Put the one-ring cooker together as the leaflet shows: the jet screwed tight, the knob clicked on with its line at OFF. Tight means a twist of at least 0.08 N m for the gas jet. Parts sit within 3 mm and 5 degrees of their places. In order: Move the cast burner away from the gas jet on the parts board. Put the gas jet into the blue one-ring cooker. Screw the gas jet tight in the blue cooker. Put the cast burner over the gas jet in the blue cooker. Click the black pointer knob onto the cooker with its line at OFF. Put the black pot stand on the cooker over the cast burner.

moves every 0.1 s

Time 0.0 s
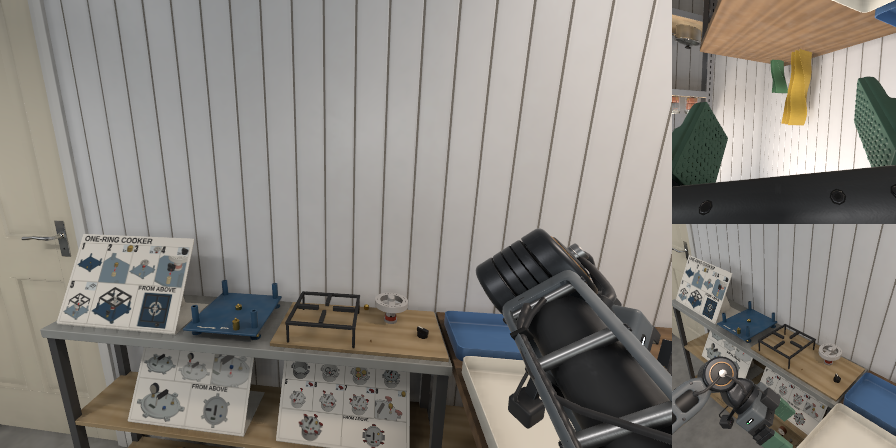C514 R579560327573564523455520587094e529555236 E490514

hold
R500498500
R500492500e500492500
R500484500e500483500
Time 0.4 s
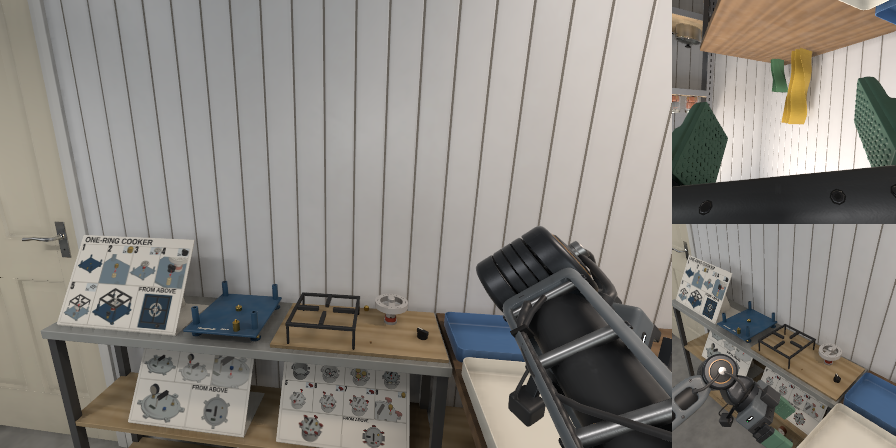C514 R579560327573564523455520587094e529556237 E490514

R500478500e500479500
R500475500e500479501
R500476500e500479501
R500478500e500479501
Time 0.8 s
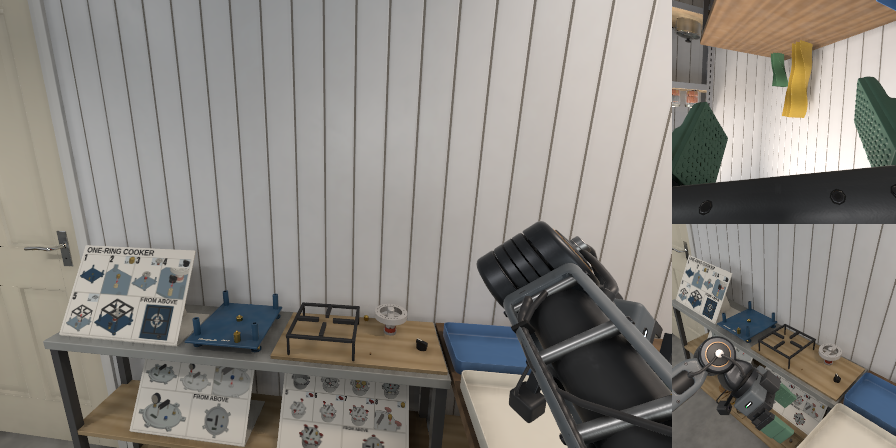C514 R579558327573564523455520587094e529556237 E490514

R500480500e500480500
R500481500e500480500
R500480500e500480500
R500480500e500480500
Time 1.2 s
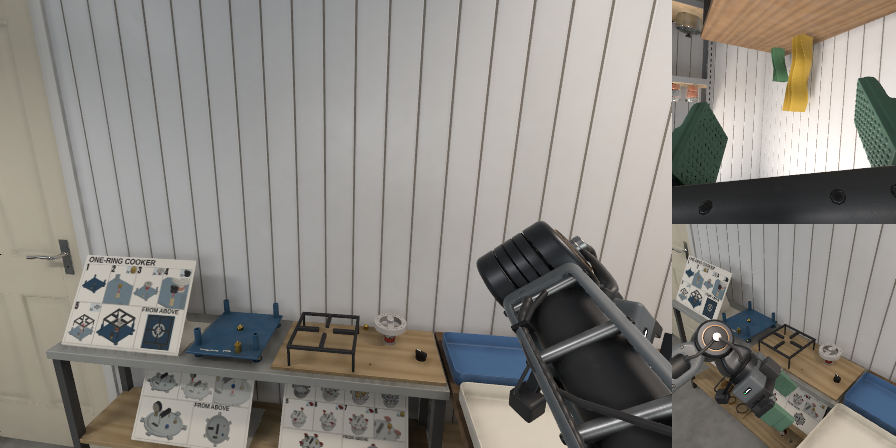C514 R579558327573564523455520587094e529556237 E490514

R500486500e500481499
R500493500e500487498
hold
hold
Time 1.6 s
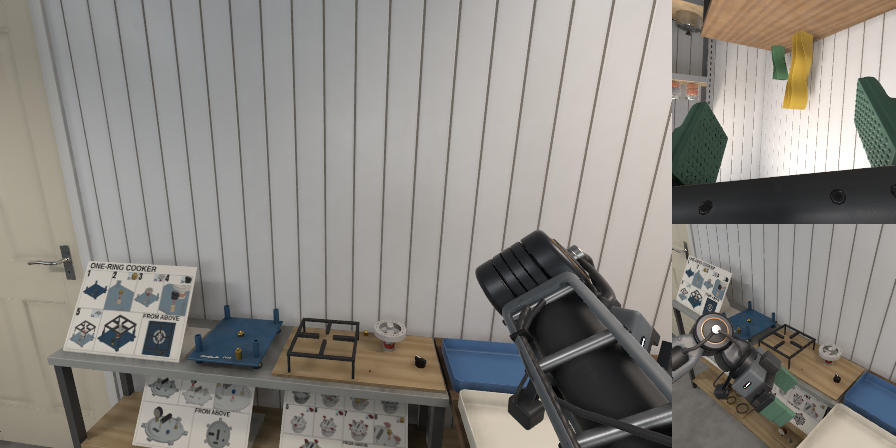C514 R579560327573564523455520587094e529555236 E490514

hold
B499500504
B498500514
B497500527
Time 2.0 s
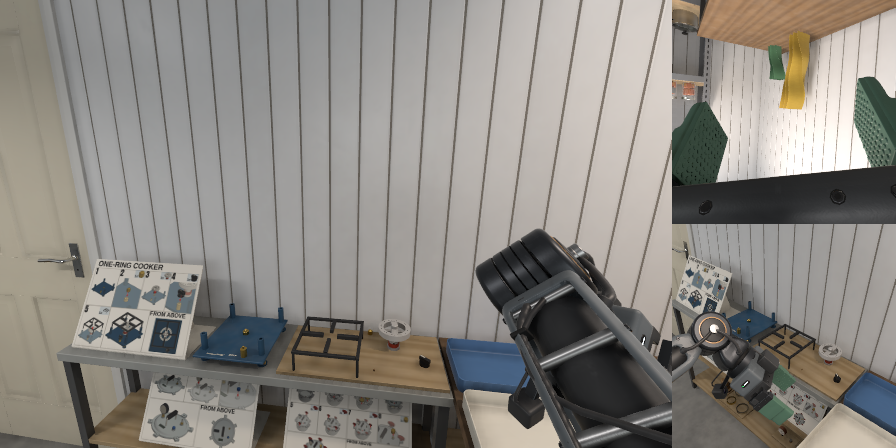C514 R579560327573564523455520587094e529555237 E490514

B496500538
R500500501 B495500548
B494500557
B493500564
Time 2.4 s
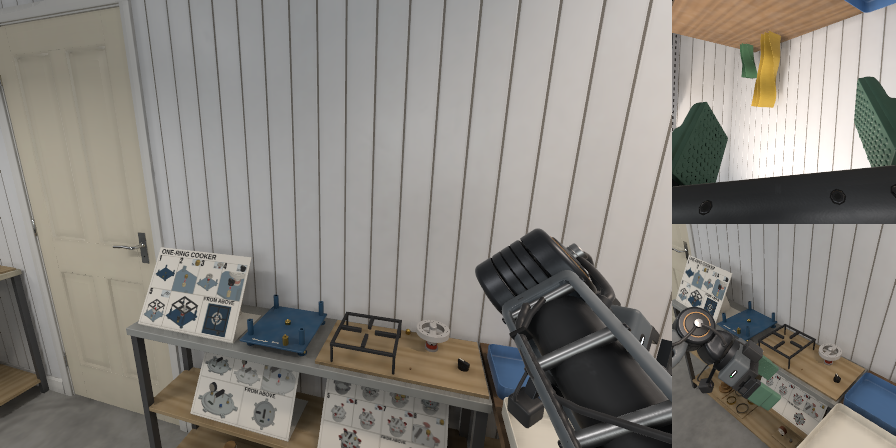C514 R579560327573564523455520587094e529555237 E490514

B492499570
B492499574
R499500500 B491499576
B491499578
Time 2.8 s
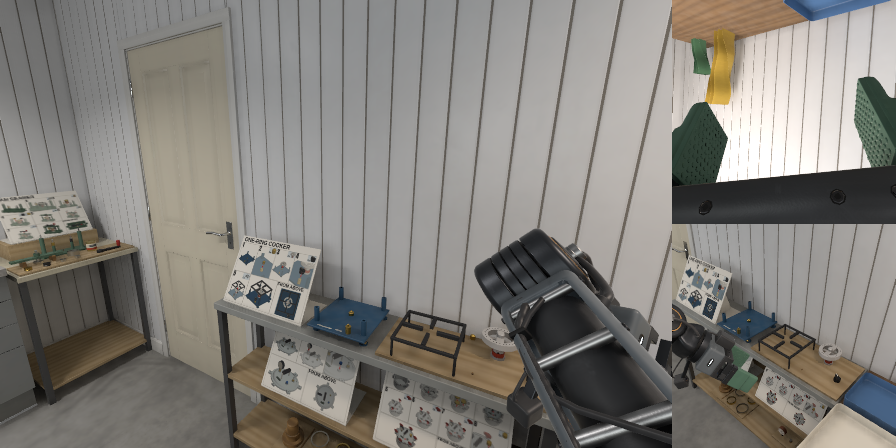C514 R579560327573564523455520587094e529555237 E490514

B491499577
B492499574
B492499570
B493499562
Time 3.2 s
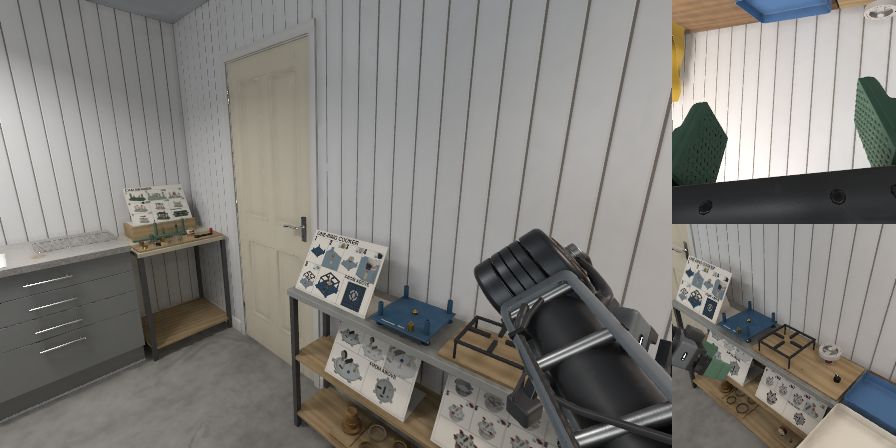C514 R579560327573564523455520587094e529555237 E490514

B494499554
R501500500 B495500544
B496500535
B497500525
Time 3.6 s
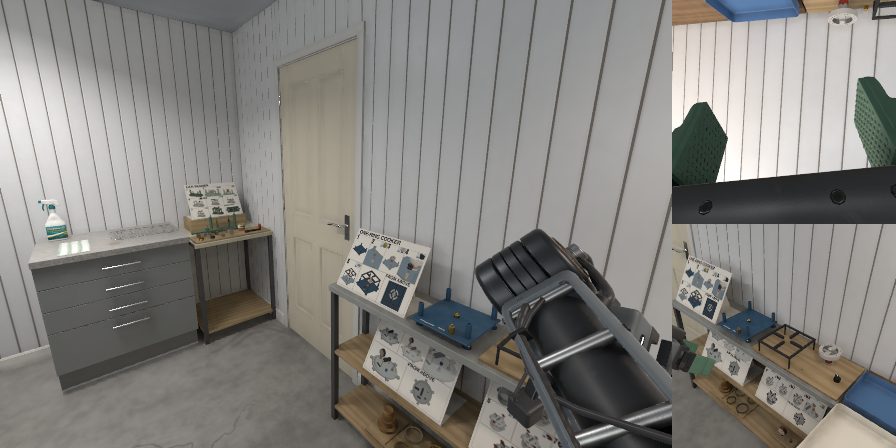C514 R579560327573564523455520587094e529555237 E490514

B498500514
R501499500 B502500502
B508500493
B515500486
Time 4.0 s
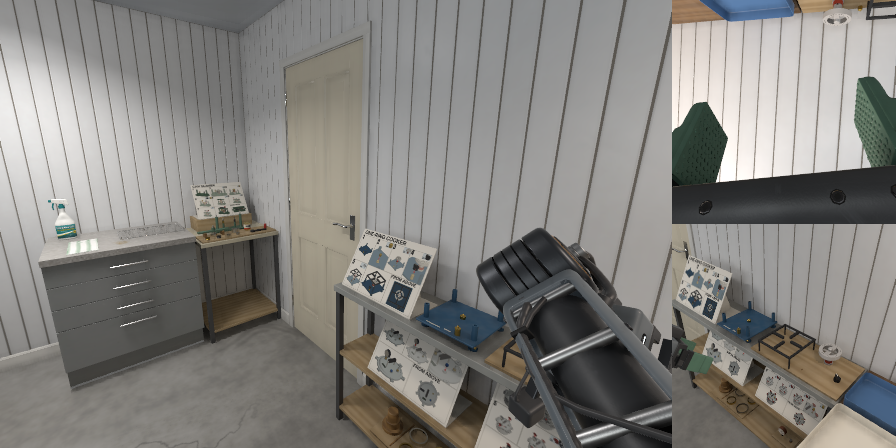C514 R579560327573564523455520587094e529555236 E490514

B523499480
B532499474
R500501501 B539499470
B546498465
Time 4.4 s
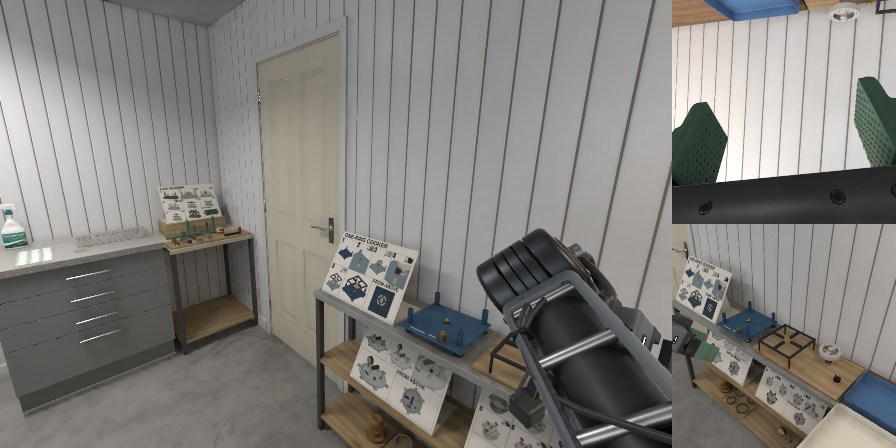C514 R579560327573564523455520587094e530555234 E490514

B552498458
B557498455
B561497452
B565497447
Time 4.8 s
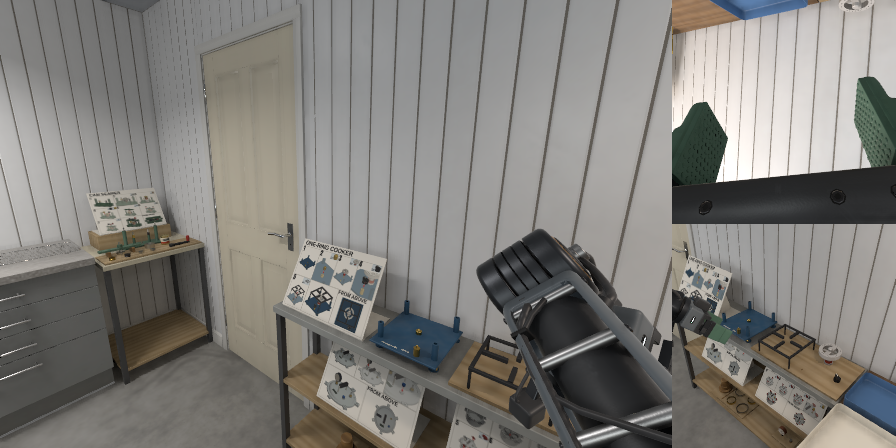C514 R579560327573564523455520587094e530555233 E490514

B569496445
B570496444
R501500500 B569496444
B569496445
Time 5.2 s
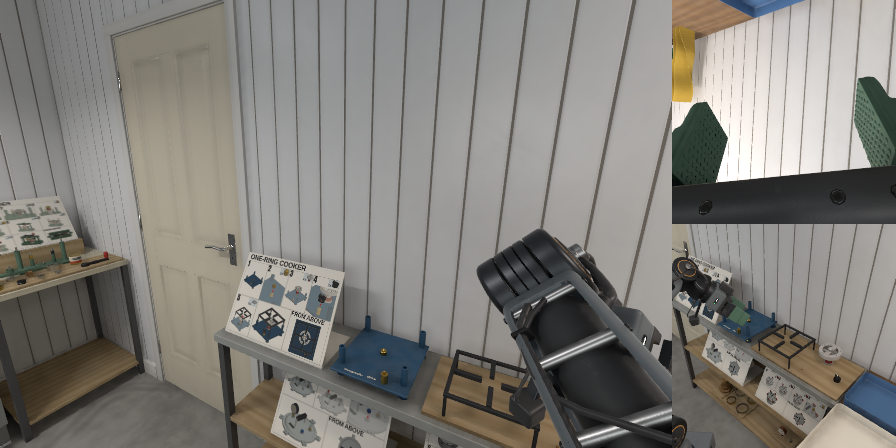C514 R580560327573564523455520587094e530555233 E490514

B569496445
B566497448
B564497450
B559497452
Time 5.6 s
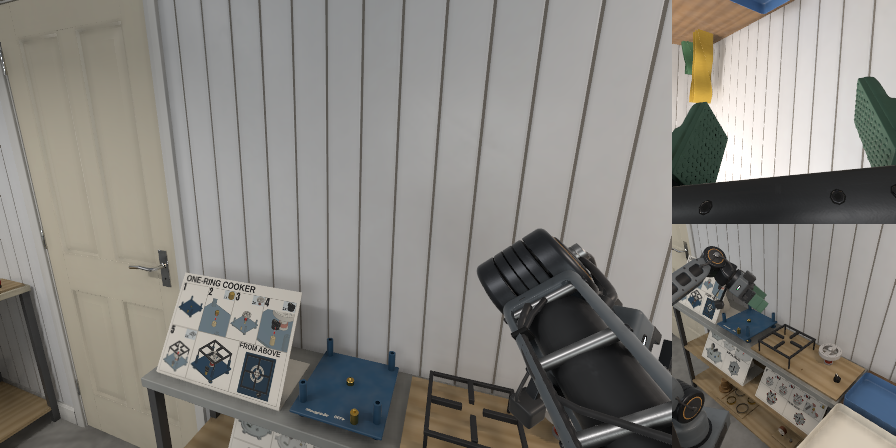C514 R580560327573564523455520587094e530555233 E490514

B555497455
B550498461
B543498467
B535498472
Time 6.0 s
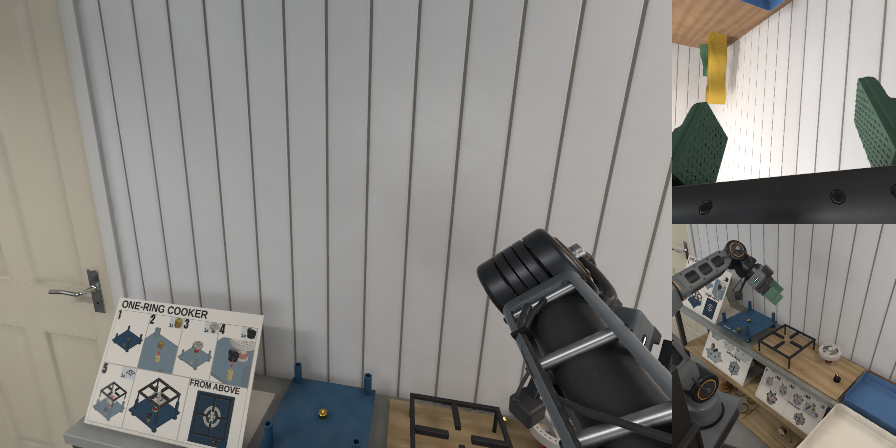C514 R580560327573564523455520587094e530555234 E490514

B528499478
B520499486
B512499492
hold
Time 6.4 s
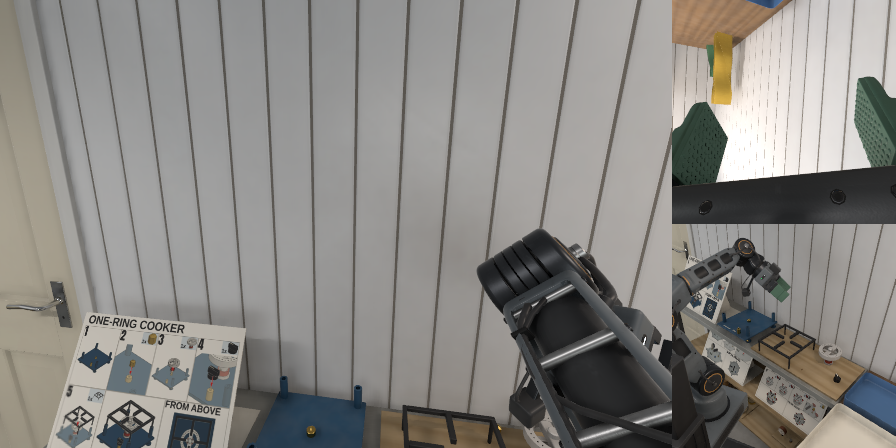C514 R580560327573564523455520587094e529555236 E490514

R499500500
hold
hold
hold
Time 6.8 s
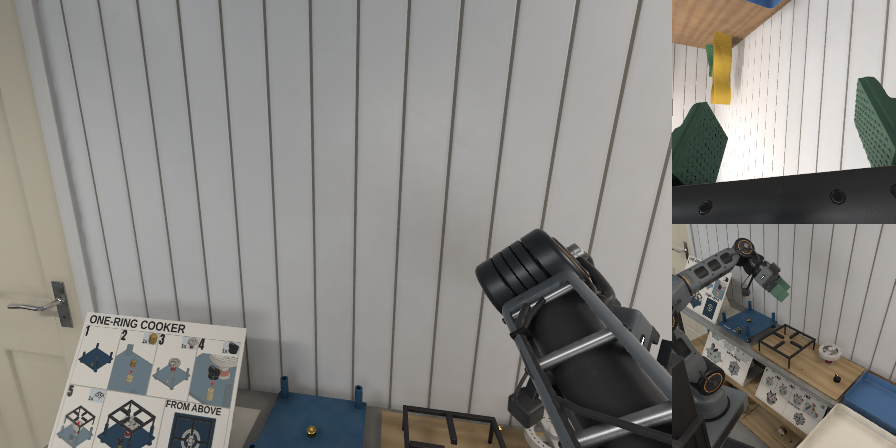C514 R579560327573564523455520587094e529555236 E490514

hold
hold
hold
B500500500
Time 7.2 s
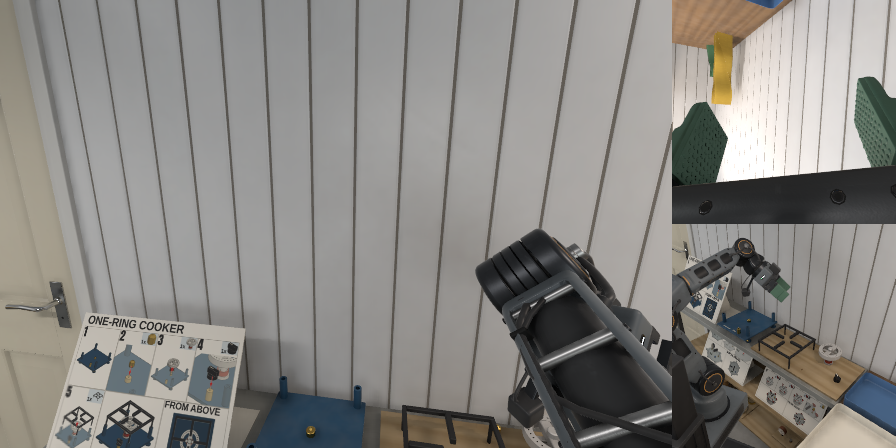C514 R579560327573564523455520587094e529555236 E490514

E495510
E482535
E466568
E452594
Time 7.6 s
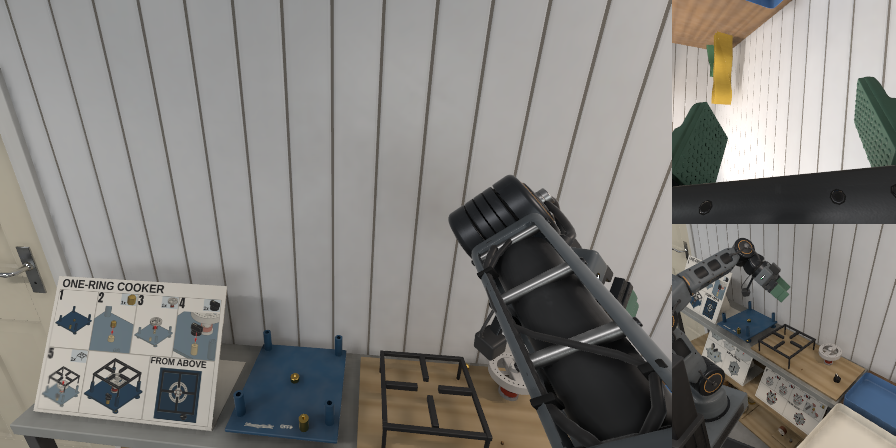C524 R570556334571564530447520583094e528551239 E485524

E447605
E452594
E467565
hold
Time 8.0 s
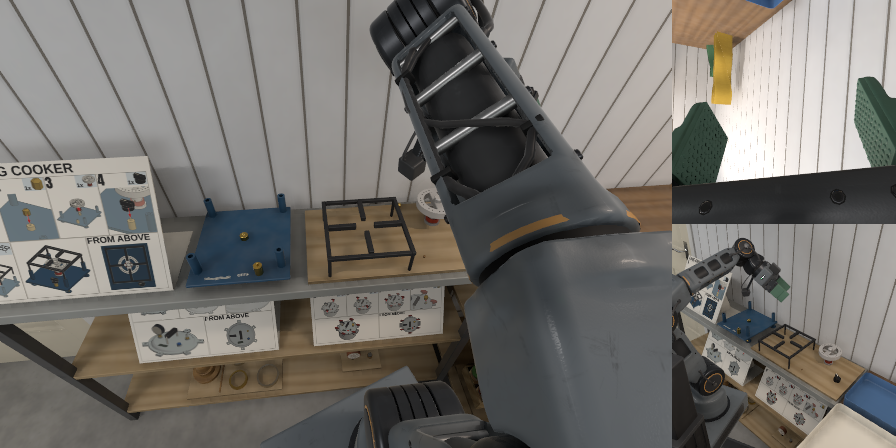C546 R548548349564564543433520571094e525542248 E474545

hold
hold
hold
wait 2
R499507505501502504460
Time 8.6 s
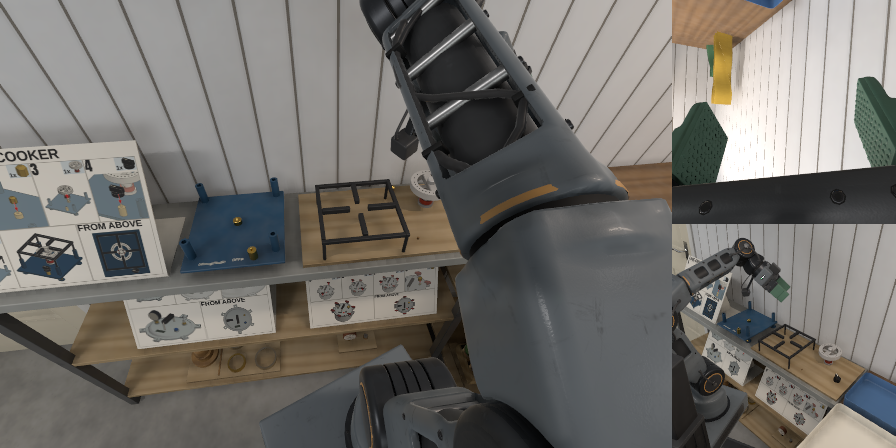C547 R546547350563564544432520570094e525542249 E473547

R498516512503506510460
R496528522506511517460
R495537529508515523460
R495542531509518527460
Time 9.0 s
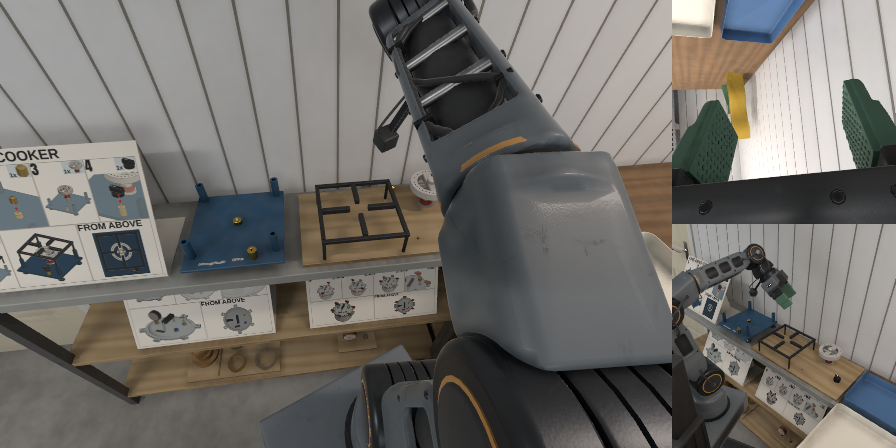C547 R545559359553575540441498581073e522539256 E473547

R496542530509520527461
R498540528509522527500
R500539526509523526500
R502537524508525525500
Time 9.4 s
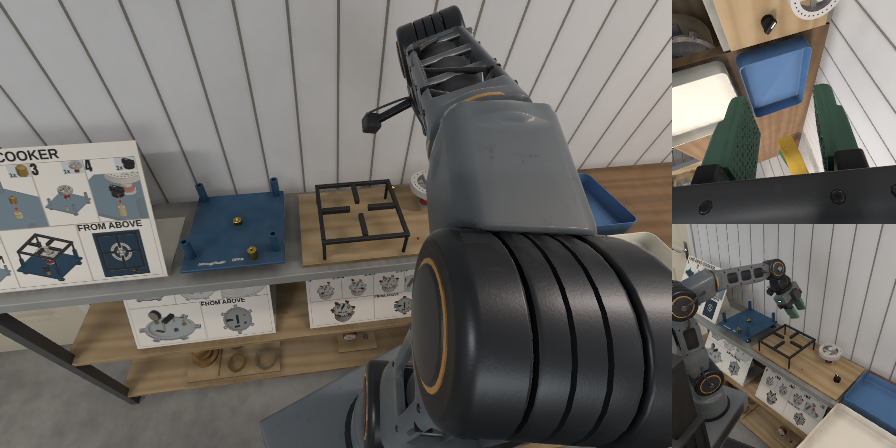C547 R544577372533587537477469592037e521537269 E473547

R503534522507525524500
R505533521507526524500
R507531519506527523500
R509531518505528522500
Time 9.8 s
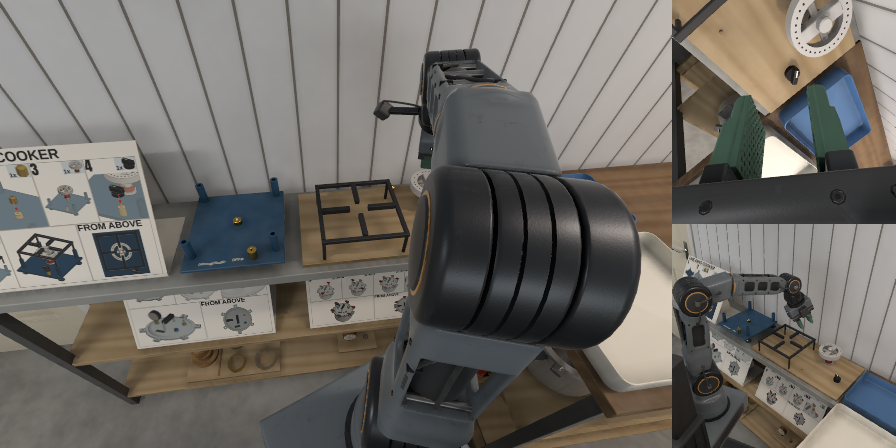C547 R546591381515592537528461588034e522537280 E473547

R510530518505528521500
R512528516505528520500
R514527515505529520500
R516527513504529519500
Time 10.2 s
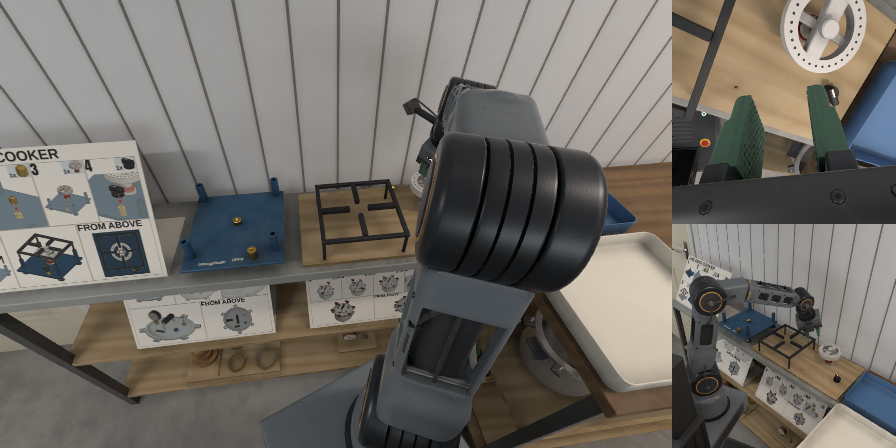C547 R551604388502592540572471563034e526538290 E473547

R517527512503529519500
R517525511503528518500
R518523510503527517500
R514517506502520512500
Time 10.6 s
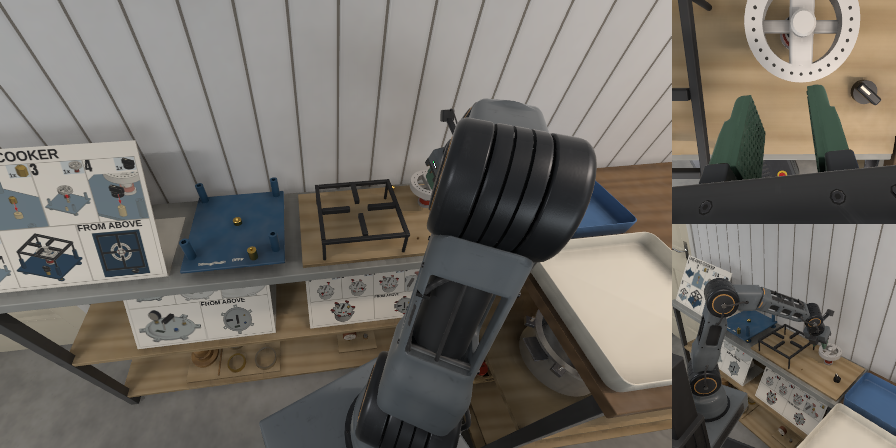C547 R559615393495589545597494525034e531541298 E473547

R509511504501513507500
R504505502501506503500
R501501500
R500500499500500500500
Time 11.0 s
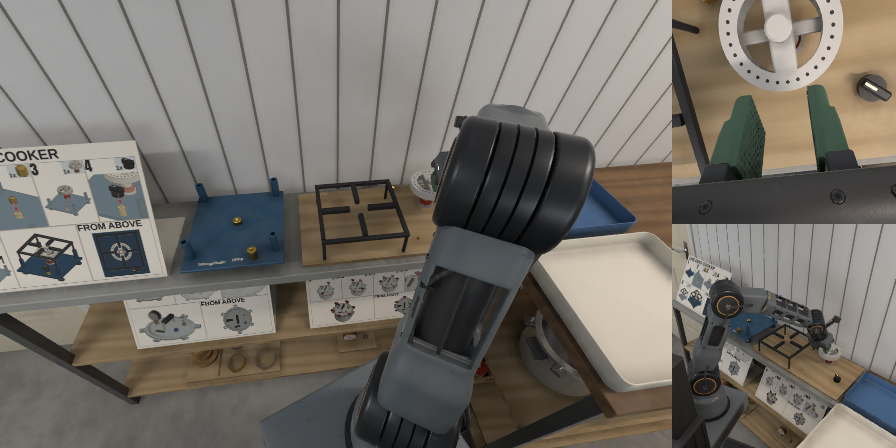C547 R561618394494588546599500512034e532542300 E473547

hold
R500500501
R499501506
R498504512
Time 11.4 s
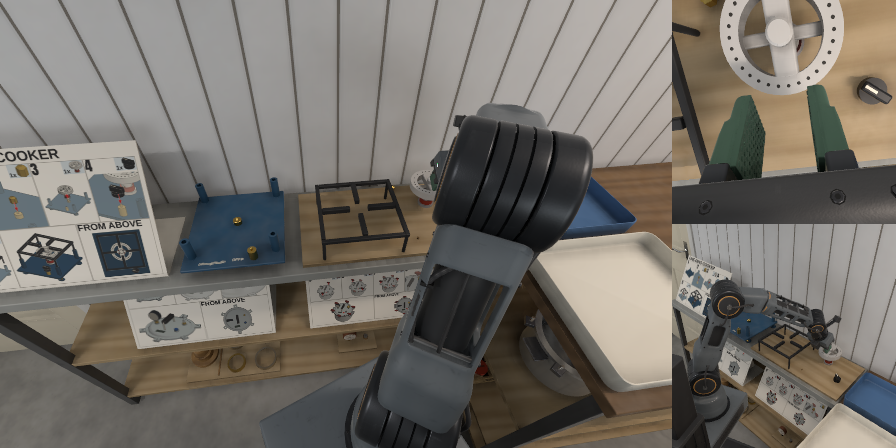C547 R561619396494588546599500512034e533542301 E473547

R498507522
R497510529
R497513531
R497514527
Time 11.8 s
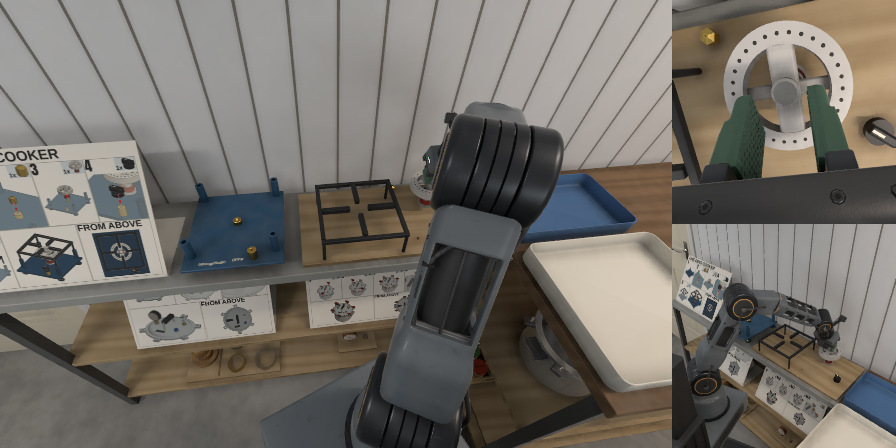C547 R560624408494589546599500513034e535546311 E473547

R499515516
R500515506
R500510501
R499507500
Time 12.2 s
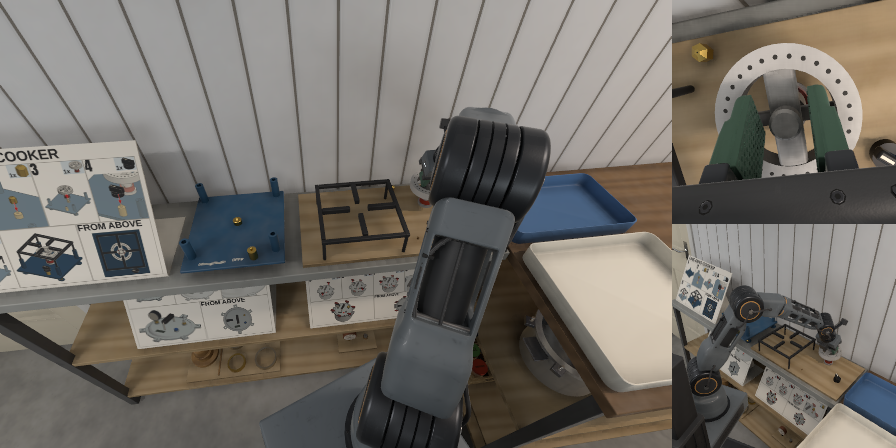C547 R560629411494588546599500513034e536550316 E473547

hold
hold
hold
R500500500500500500466
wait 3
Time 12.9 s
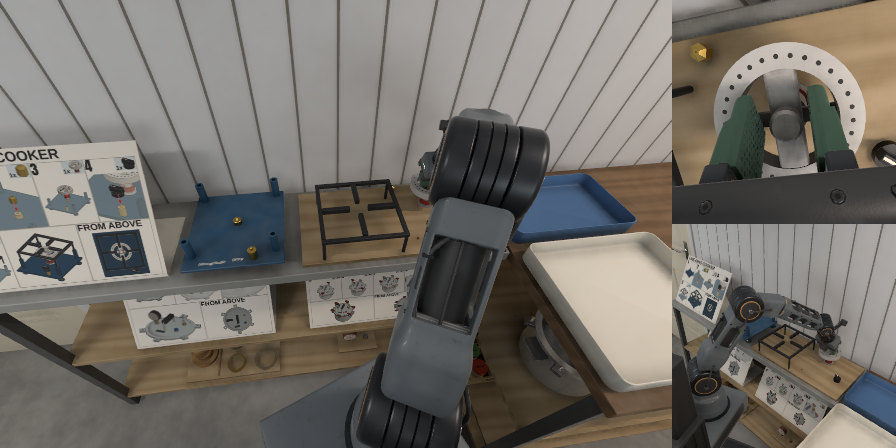C547 R560630411494588546599500513031e536550316 E473547

hold
hold
hold
hold
R500497500
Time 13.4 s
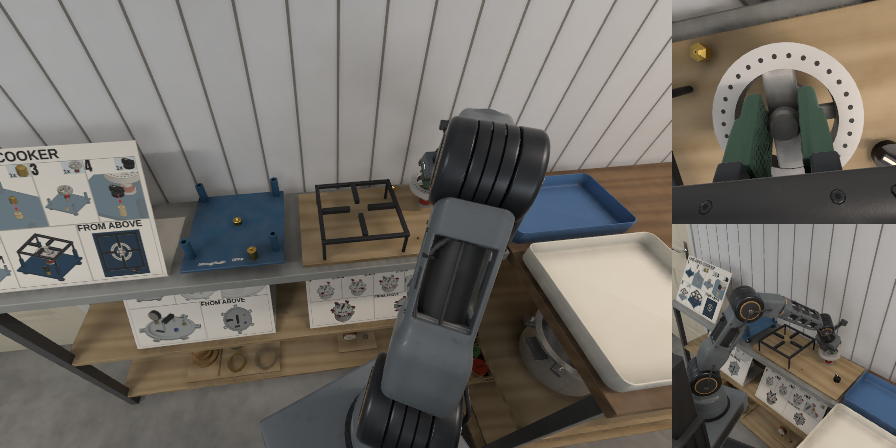C547 R560630411494588546599500513022e536550316 E473547

R500492500
R500487501
R500485500
R500488500
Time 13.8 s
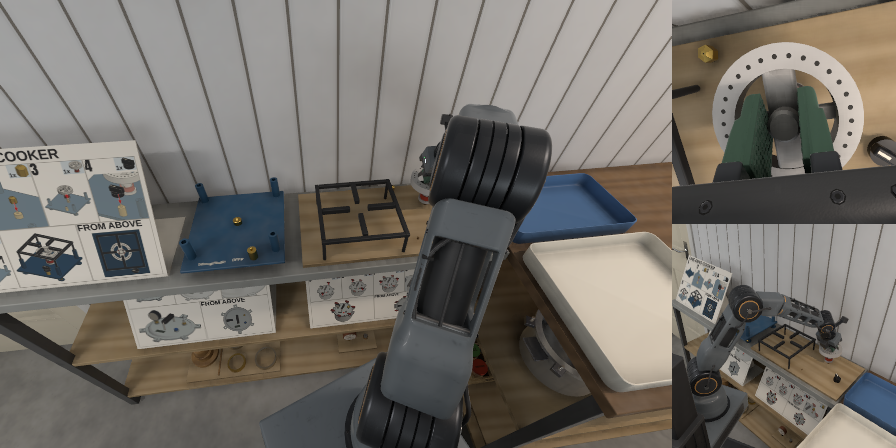C547 R560625411494588546599500513022e536549315 E473547

hold
hold
hold
R501499494
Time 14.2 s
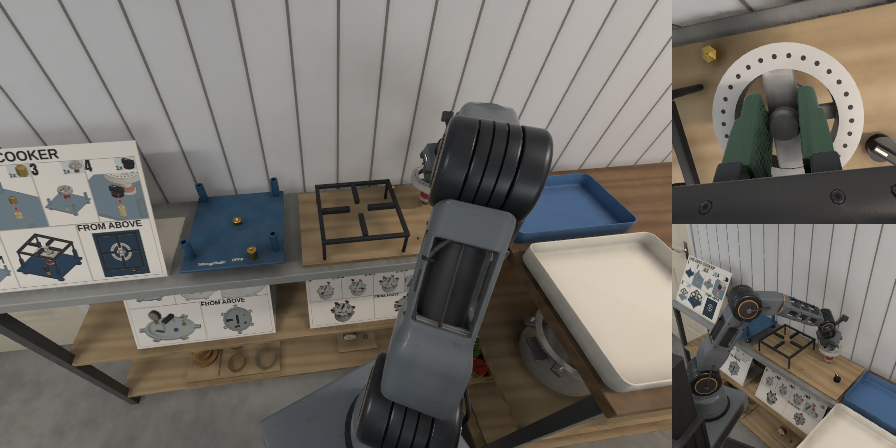C547 R560624411494588546599500513022e536549314 E473547

R501499486
R501498475
R502499466
R503499460
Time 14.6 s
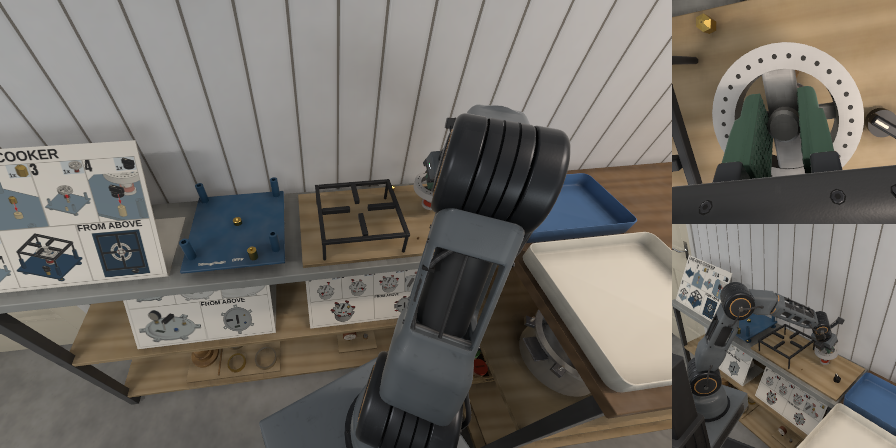C547 R560624401494588547599500512022e534545307 E473547

R503500459
R502503463
R502506469
R501510481
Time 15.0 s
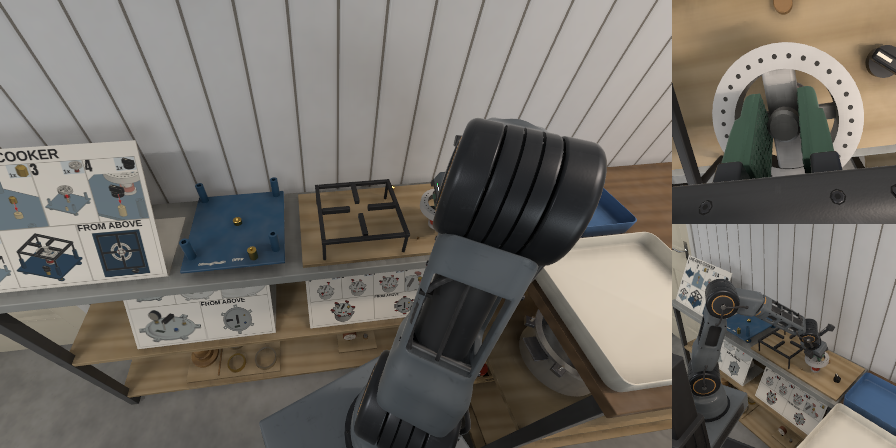C547 R561626385494588547599500513022e532540296 E473547

R501511494
R500509500
R500505500500500500515
R500501500500500500512
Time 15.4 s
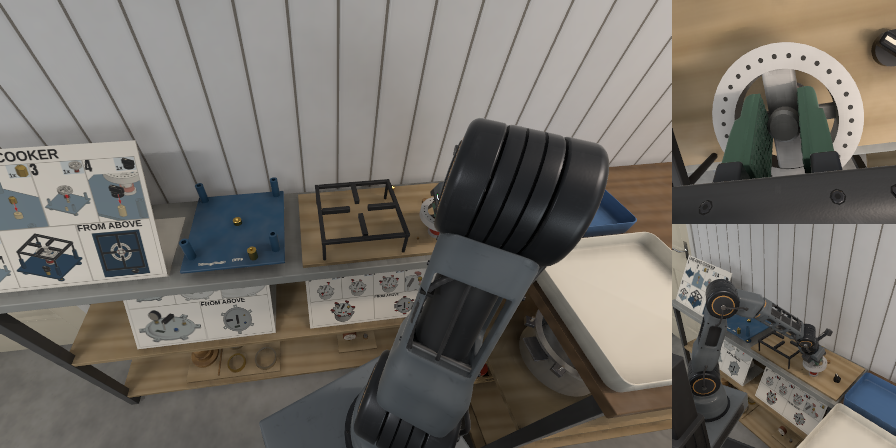C547 R562630384494588547599500513022e532541297 E473547

R500501500
hold
hold
R500500500
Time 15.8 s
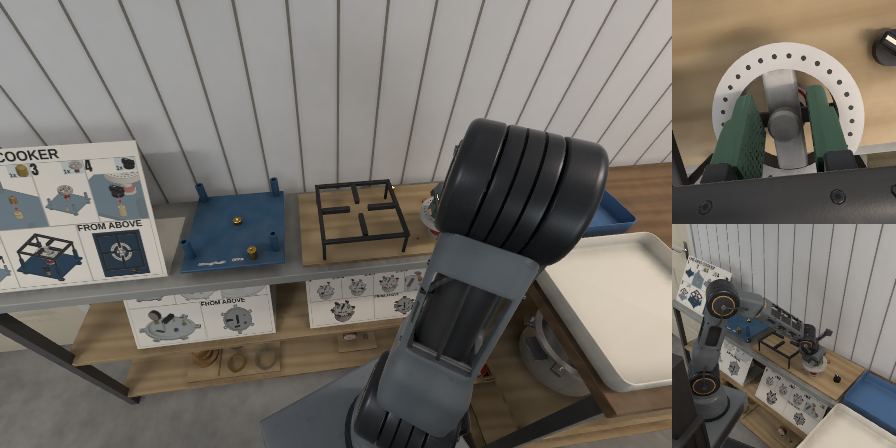C547 R562630384494588546599500513034e532541297 E473547

hold
hold
R500493500
R499485502500499500500
R496479509501493501500
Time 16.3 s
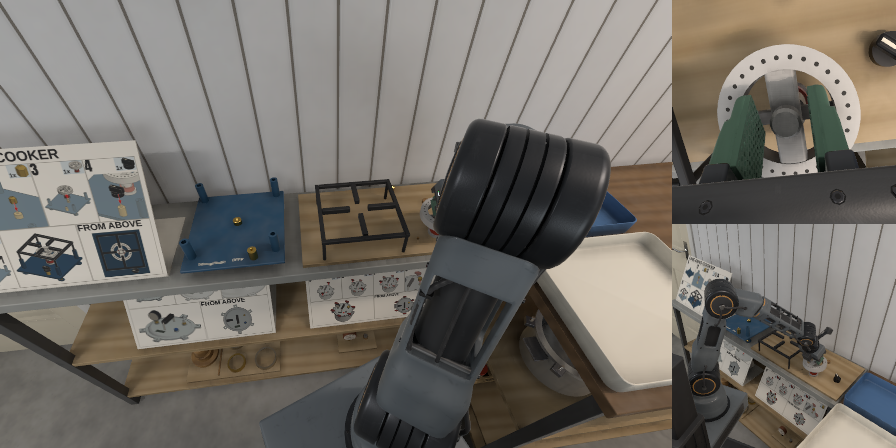C547 R561627384494588546599500513034e532540296 E473547

R493478518502486501492
R490488527503478501500
R487500534504473501500
R486508536504471502500
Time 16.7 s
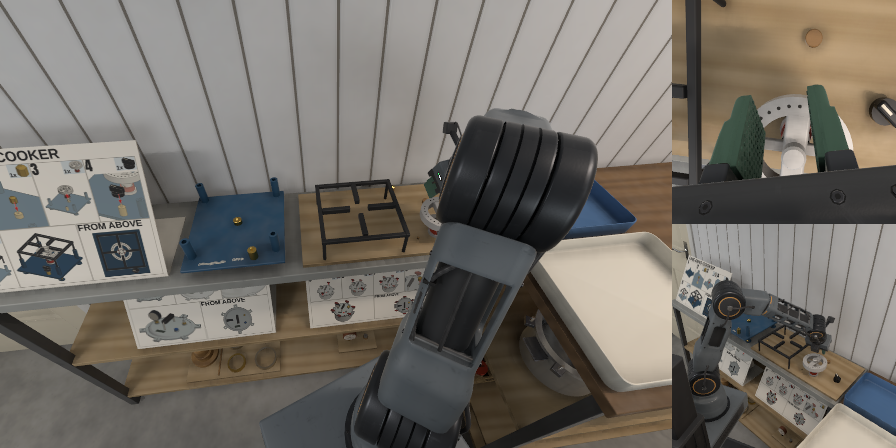C547 R557622395478586545590500543031e535543303 E473547

R485509536504471503500
R485509536504471503500
R486510535503472503500
R487512531503473503500
